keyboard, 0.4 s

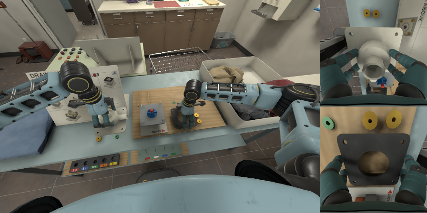R 136 541 312, 0 100 0, 15 0 -99, 112, tips 19 -72 127, 19 72 128, -19 72 128, -19 -72 127. L -225 411 233, 0 100 0, -15 0 99, 60, tips 19 38 125, 19 -38 125, -19 -38 124, -19 38 124. Base. Head -9 54. Camera 582, 0 82 58, 100 0 0

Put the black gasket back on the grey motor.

R> d1 r19 L> x15
